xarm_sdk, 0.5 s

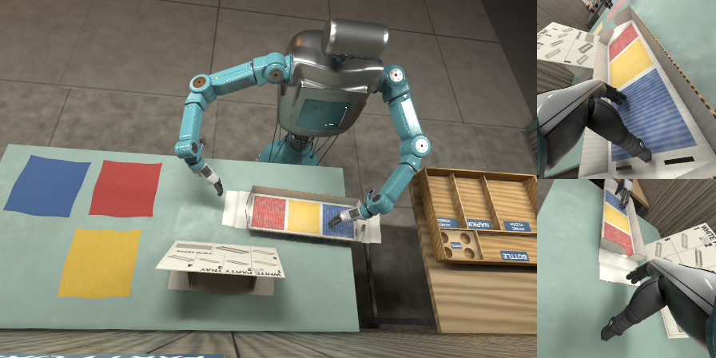R 443 -478 894, -4 -5 -100, 62 78 -7, 96, tips 16 -12 123, 21 105 125, 4 106 125. L 567 124 819, 5 6 -100, -23 97 5, 96, tips 15 12 123, 21 -106 124, 4 -106 125. Base. Camera 960 -376 2076, -42 11 -90, 0 99 13
right.set_servo_cartesian([443.2, -478.5, 893.6, -176.2, 0.3, 141.5])
right.set_gripper_position(850)
right.move_thumb(15.6, -12.1, 123.1)
right.move_index(21.4, 104.6, 124.6)
right.move_middle(4.3, 106.1, 125.4)
left.set_servo_cartesian([566.7, 124.1, 819.4, 177.1, 3.8, -167.0])
left.set_gripper_position(850)
left.move_thumb(14.9, 12.5, 122.9)
left.move_index(21.4, -106.0, 124.1)
left.move_middle(3.9, -106.1, 125.2)
base.move(0.0, 0.0, 0.0)

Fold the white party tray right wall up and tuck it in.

right.set_servo_cartesian([401.1, -528.7, 856.2, -179.6, -0.3, 141.7])
right.move_thumb(16.3, -11.2, 123.1)
right.move_index(21.5, 106.6, 123.6)
right.move_middle(3.8, 106.9, 125.3)
left.set_servo_cartesian([563.6, 129.0, 804.8, 173.9, 2.9, -167.3])
left.move_thumb(14.9, 12.5, 123.0)
left.move_index(21.4, -106.5, 123.8)
left.move_middle(3.9, -101.1, 127.2)
base.move(0.1, 0.0, 0.0)
